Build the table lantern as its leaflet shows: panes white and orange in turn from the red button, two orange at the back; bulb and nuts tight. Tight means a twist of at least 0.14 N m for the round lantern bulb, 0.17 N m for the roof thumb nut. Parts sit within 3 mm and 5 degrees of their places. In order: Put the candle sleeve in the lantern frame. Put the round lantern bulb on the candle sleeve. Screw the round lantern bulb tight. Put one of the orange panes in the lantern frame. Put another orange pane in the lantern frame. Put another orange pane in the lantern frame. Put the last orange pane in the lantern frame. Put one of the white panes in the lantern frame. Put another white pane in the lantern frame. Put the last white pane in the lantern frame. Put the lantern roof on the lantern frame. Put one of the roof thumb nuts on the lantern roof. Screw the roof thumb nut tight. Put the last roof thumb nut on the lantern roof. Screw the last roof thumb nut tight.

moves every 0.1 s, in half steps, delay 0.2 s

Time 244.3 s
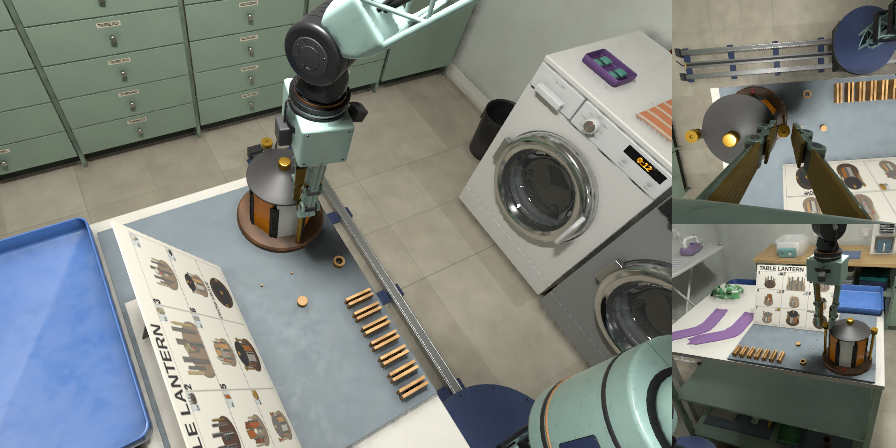C555 R513667380500600500537500407031e587501337

R500502500500422500500
R500502500500422500500
R498500499500420500500
R498500499502420501500
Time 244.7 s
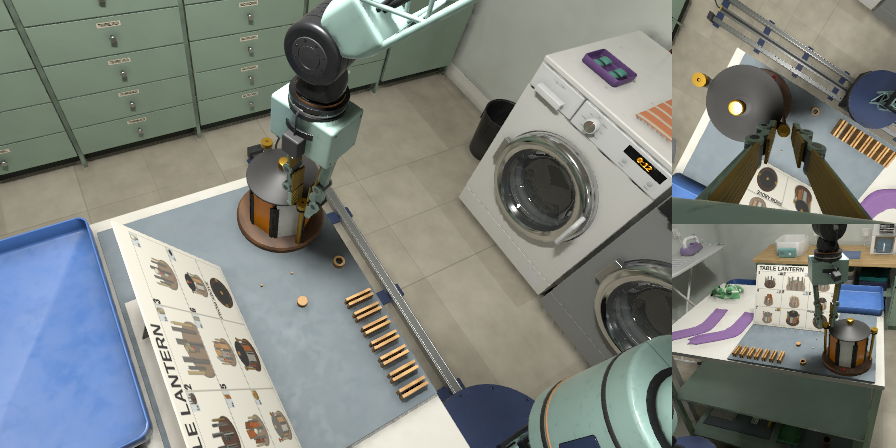C555 R513667380500600500584500445031e587501337

R500500500502420501500
R500500500500422500500
R500500500500422500500
R500500500500420500500
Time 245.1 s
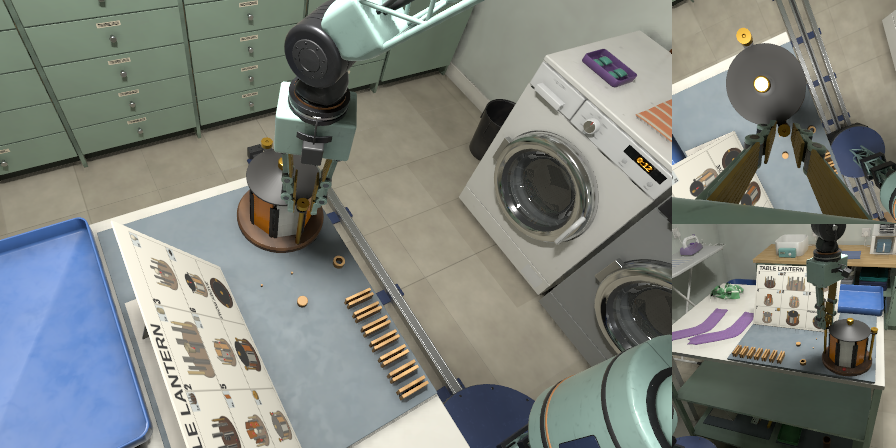C555 R513667380500600500600500505031e587501336

R502498501500420500500
R500500500500432500500
R500500500500462500500
hold
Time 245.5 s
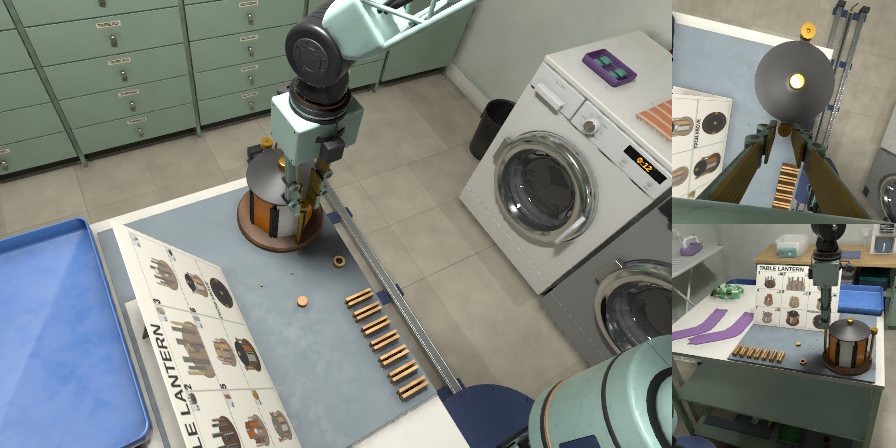C555 R513667380500600500579500562031e587501337

hold
R500500500500536500488
R500500500500570500500
R500500500500580500500
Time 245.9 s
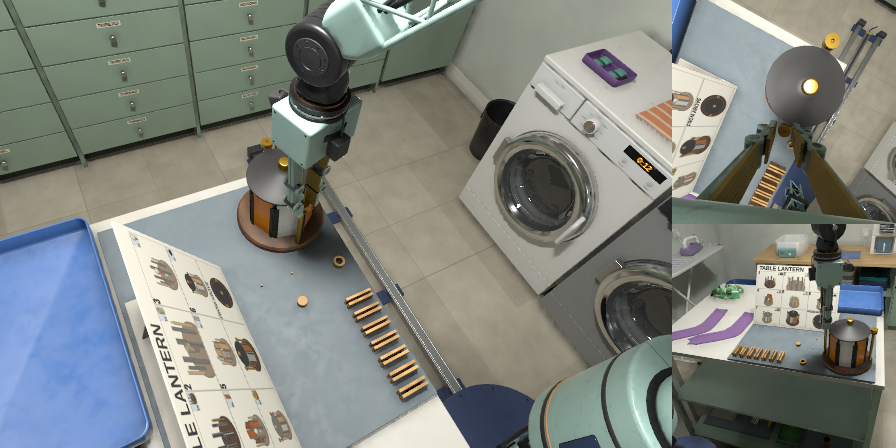C555 R513667380500600500567500574031e587501337

R499500502500580500500
R497500500500580500500
R498500499500580500500
R500502500500580500494
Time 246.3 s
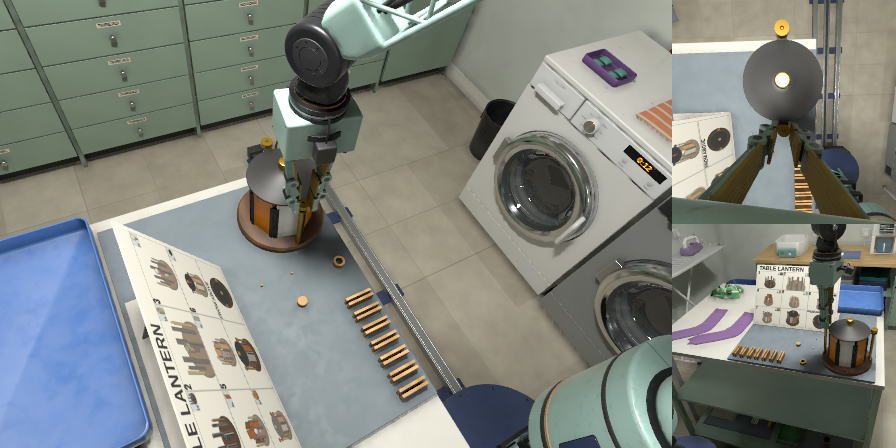C555 R513667380500600500597500526023e587501337

R500502500500580500500
R500502500499578502500
R500502500499578502500
R502502501500580500500
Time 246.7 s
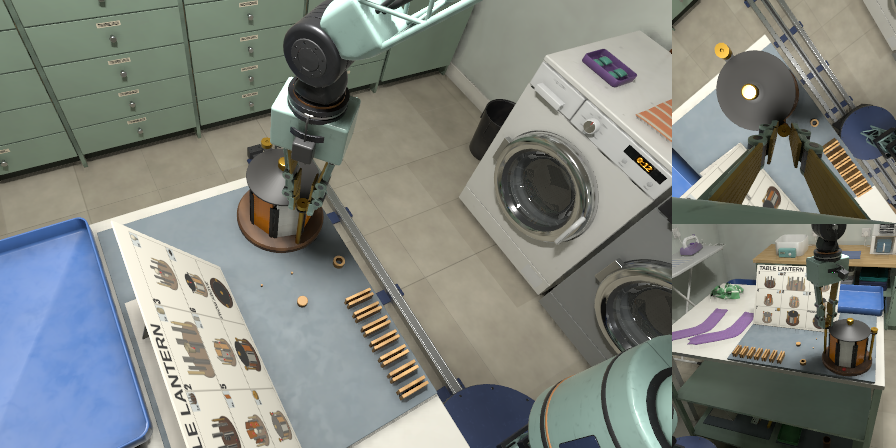C555 R513667380500600500594500465023e587501336

R500502500501580498500
R501502498500580500500
R501502498500580500500
R501502498498580499500
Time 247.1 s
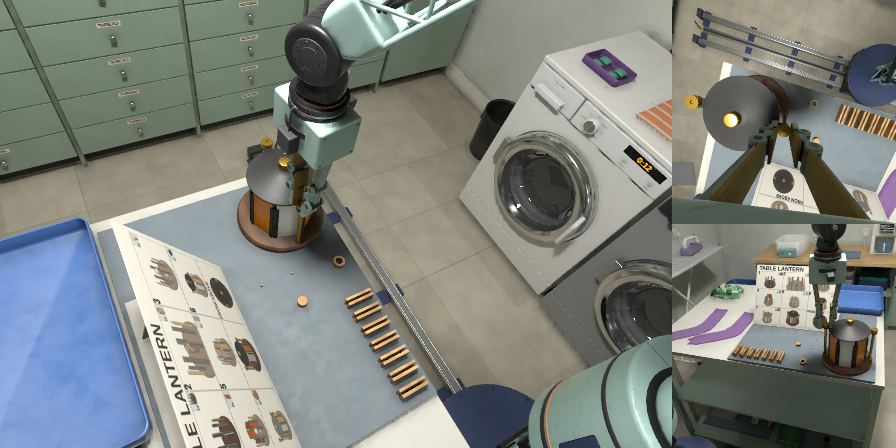C555 R513667380500600500556500417023e587501337

R500502500498578499500
R501500498499578502500
R501500498499580502500
R501500498500580500500
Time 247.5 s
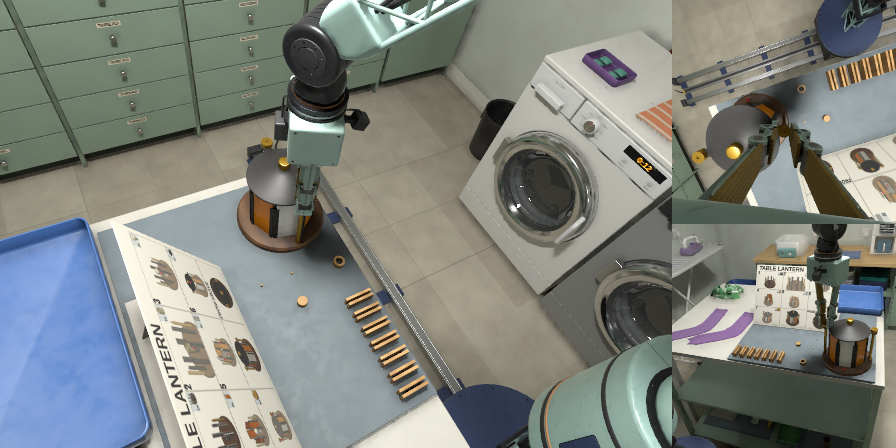C555 R513667380501600500497500400022e587501337

R501500498498580499500
R501500498498580499500
R501500498498580499500
R503500497499578502500
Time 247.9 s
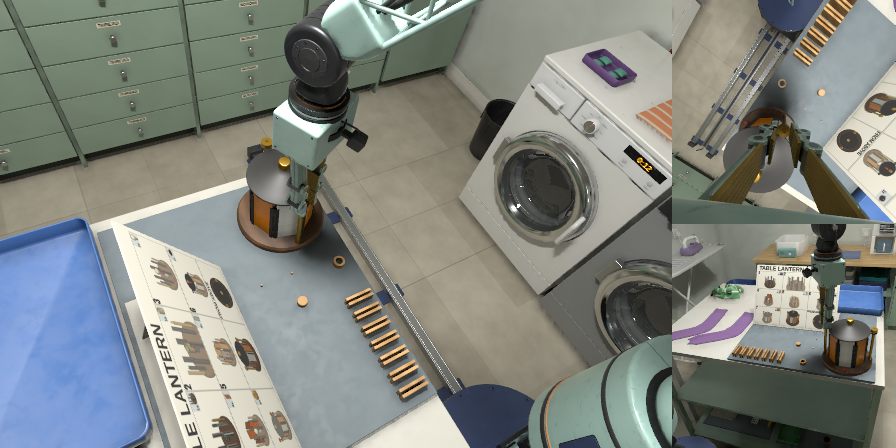C555 R514667380500600500440500420022e587501337

R503500497499578502500
R501500498498580499500
R501500498498580499500
R501500498500580500500
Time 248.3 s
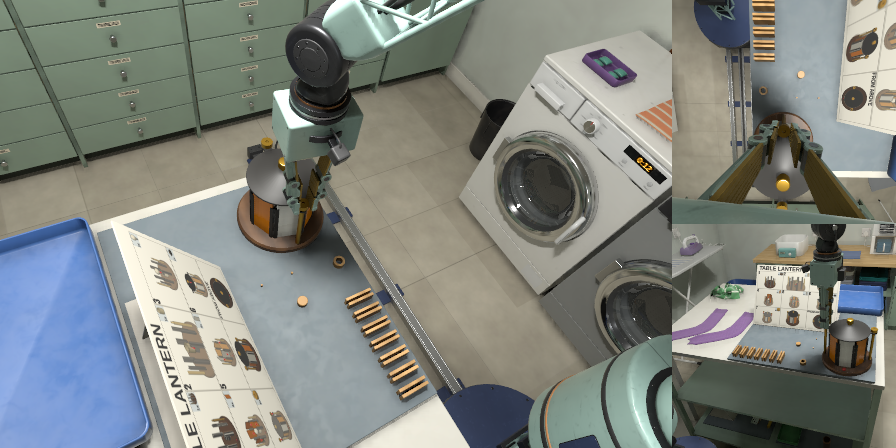C555 R514667380499600501405499470022e587501337

R501500498500580500500
R501500498499578502500
R501500498499578502500
R501500498499580502500
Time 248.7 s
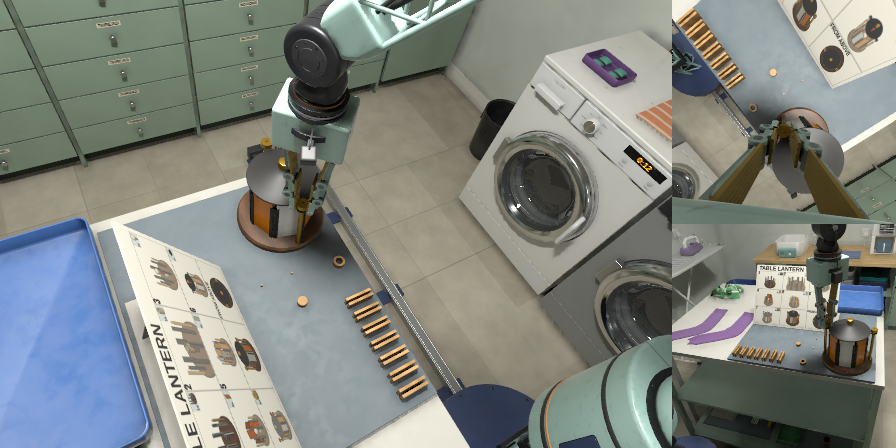C555 R514667380500600501405500531022e587501337

R501500498498580499500
R501500498498580499500
R501500498500580500500
R501500498500580500500
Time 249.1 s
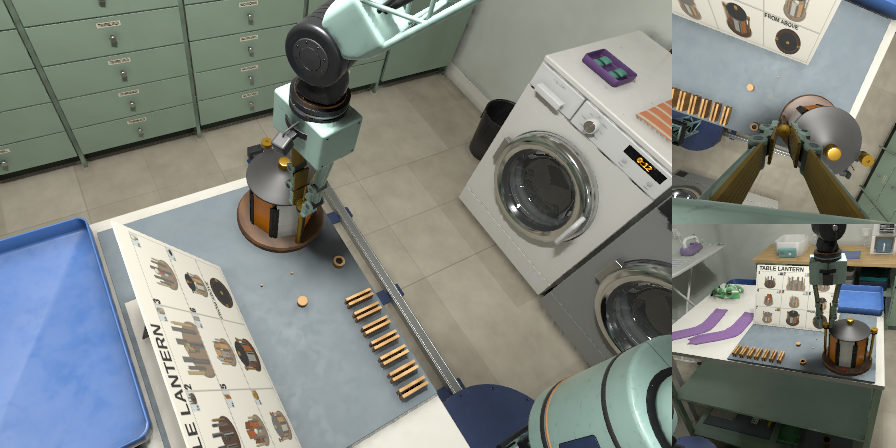C555 R514667380500600500441499580022e587501337

R501500498500580500500
R501500498500578500500
R503500500499568502500
R503500500499538502500
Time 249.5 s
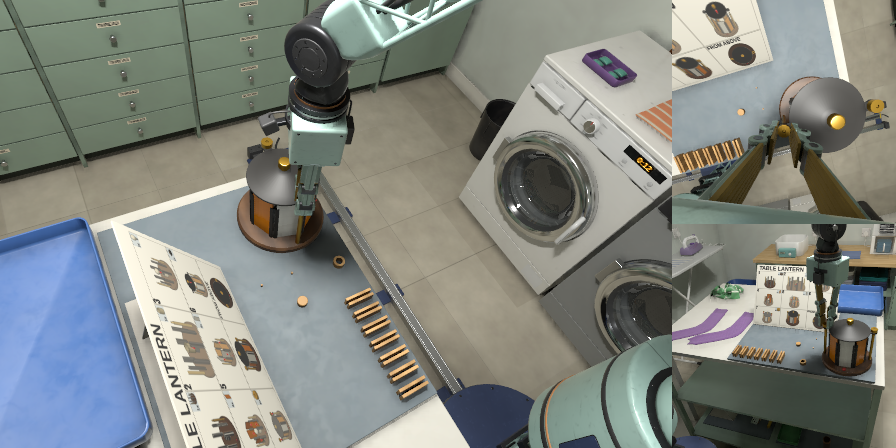C555 R513667380500600501499499600022e587501337

R501500498500512500500
R501500498
hold
R500500500500500500500
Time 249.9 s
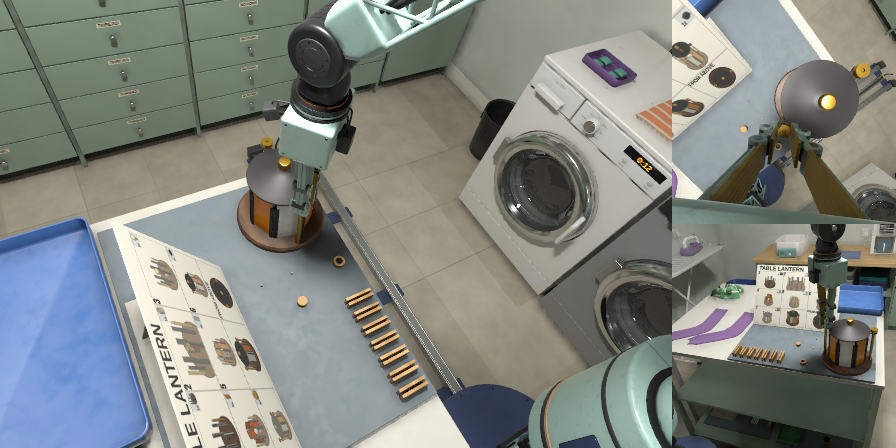C555 R513667380499600501531500595022e588501337

hold
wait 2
R500500500498468499515
R501500498498438499508
R501500498500428500500
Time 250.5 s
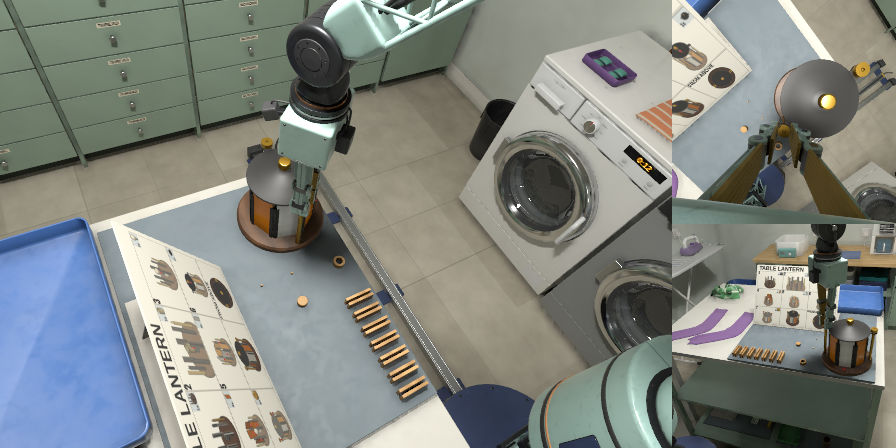C555 R513667380499600501532500595022e588501337

R501500498500424500500
R500500500500422500500
R500500500500422500500
R500500500500422500500
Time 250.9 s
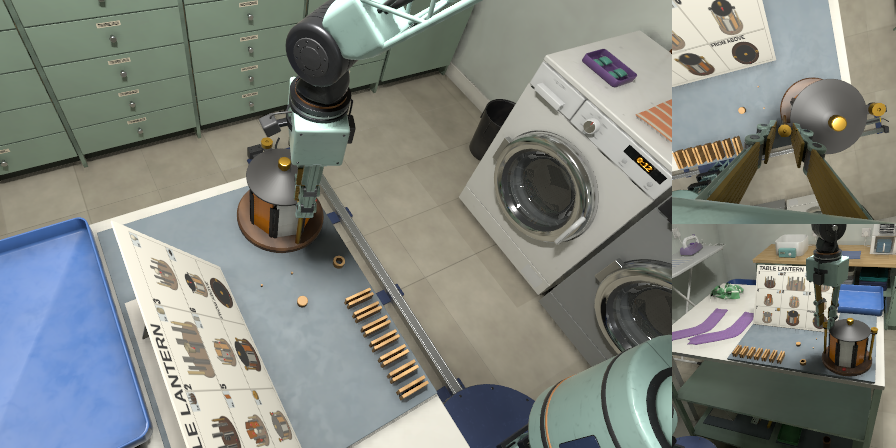C555 R514667380500600500480500598031e587501337

R499500502500422500500
R499500502500422500500
R500500500500424500500
R500500500500424500500
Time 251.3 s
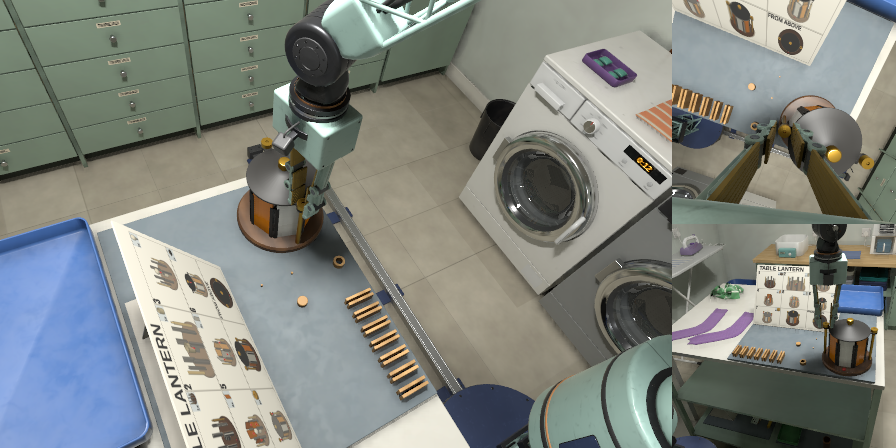C555 R514667380500600500427500569031e587501337

R500500500500422500500
R500500500500422500500
R500500500500422500500
R500500500500422500500
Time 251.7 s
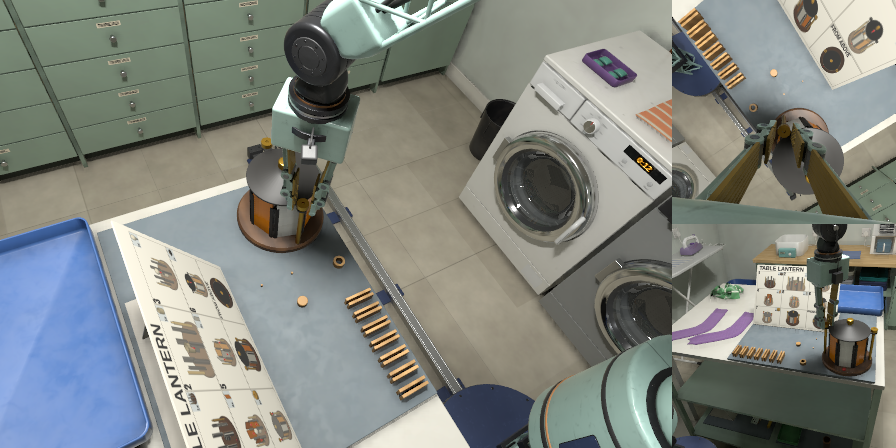C555 R514667380500600500401500515031e587501337

R500500500500422500500
R501500498500422500500
R501500498500422500500
R500500500500424500500
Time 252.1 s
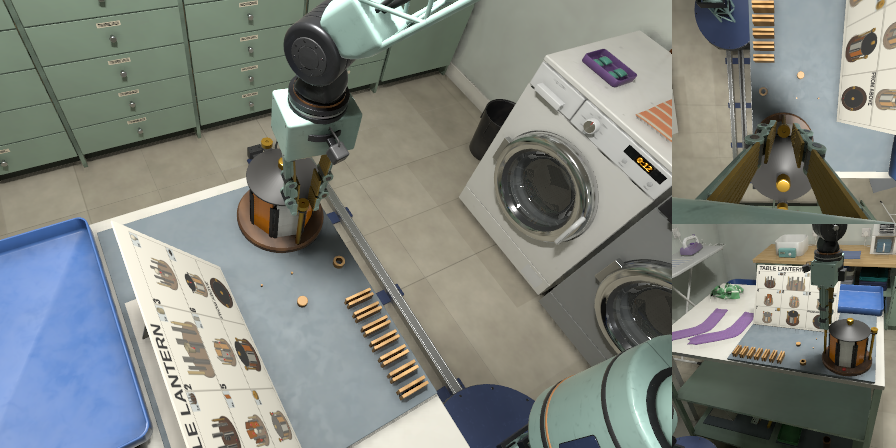C555 R514667380500600500410500456031e587501337

R499500502500424500500
R500500500500422500500
R502500501500422500500
R500500500500422500500
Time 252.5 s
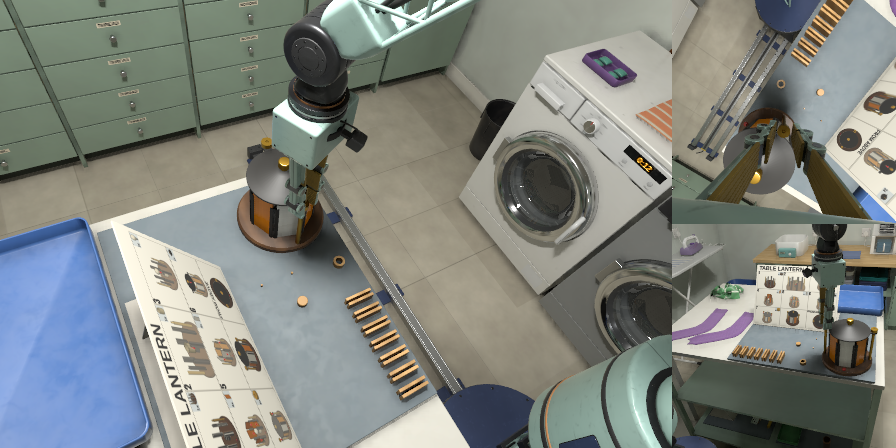C555 R514667380500600500451500413031e587501337

R500500500500422500500
R500500500500424500500
R500500500502424501500
R498502499500422500500
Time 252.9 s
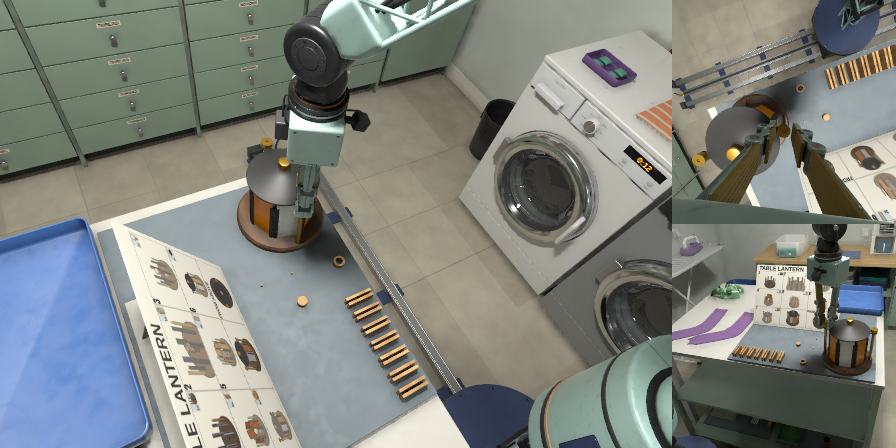C555 R514667380500600500510500400031e587501337

R498500499500422500500
R500500500500422500500
R501498498500422500500
R500498500500422500500
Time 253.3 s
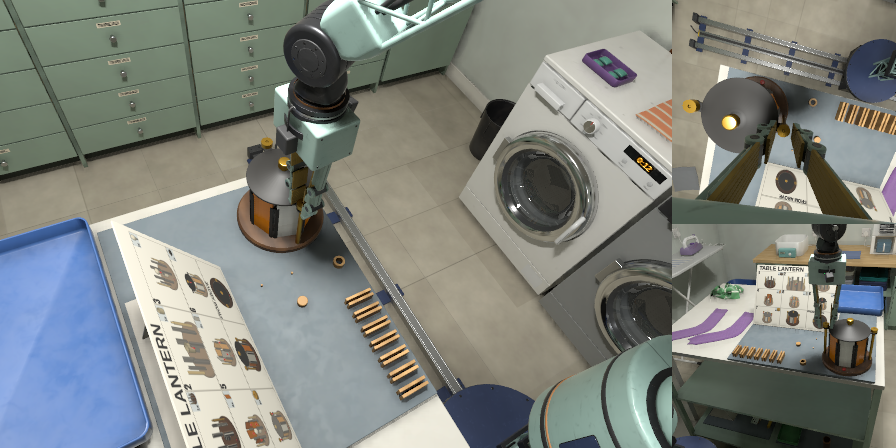C555 R513668380500600500564500423031e587501337

R500500500500424500500
R500500500500424500500
R499500502500426500500
R499500502500452500500
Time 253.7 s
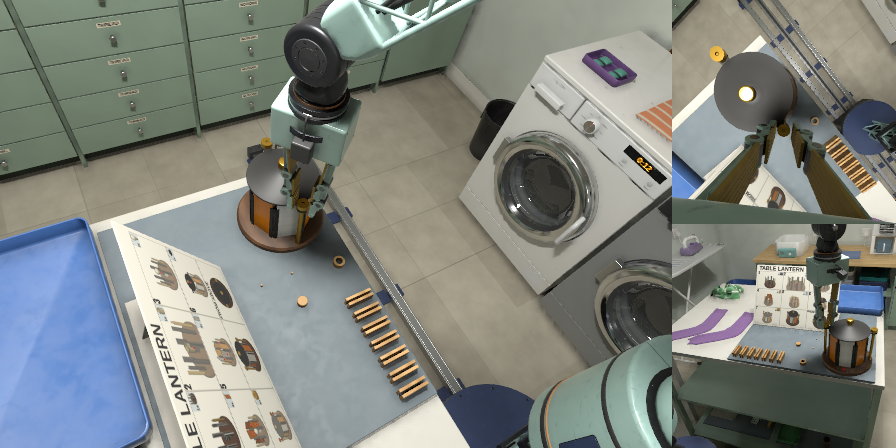C555 R513667380500600500596500473031e587501337

hold
hold
R500500500500534500488
R502500501500568500500
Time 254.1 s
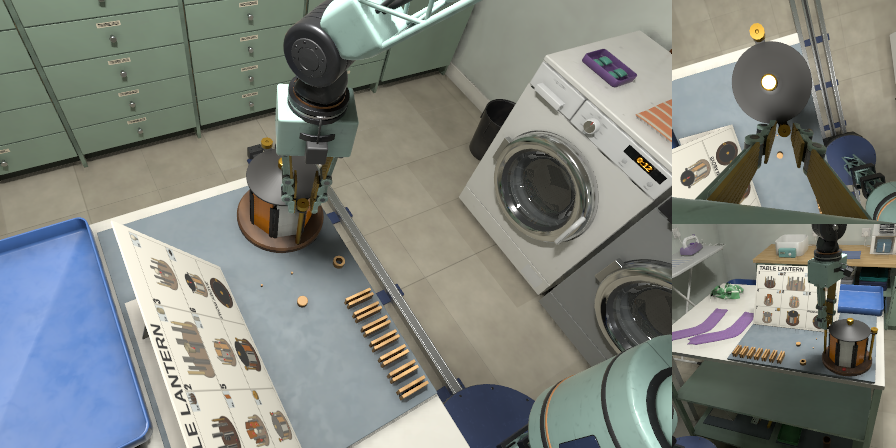C555 R513667380500600500600500510031e587501337

R502502501500582500500
R500502500500582500500
R500502500500580500500
R501502498500580500500
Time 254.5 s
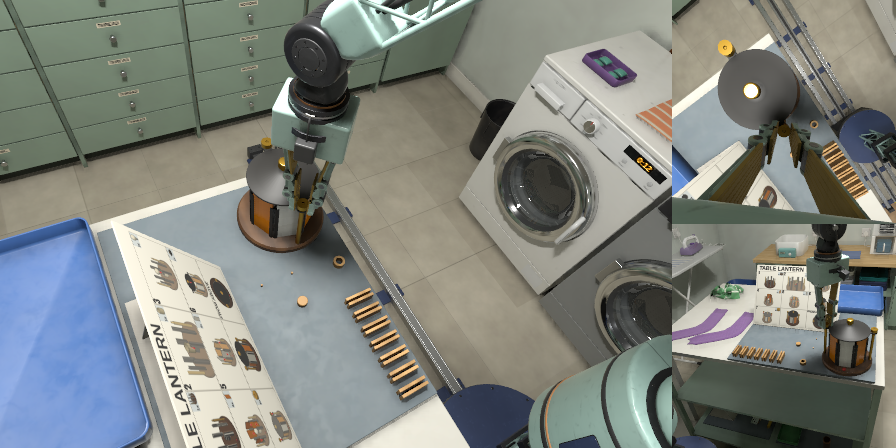C555 R513667380500600500595500469023e587501337

R501502498500580500495
R501502498500578500500
R501502498500578500500
R501502498500580500500
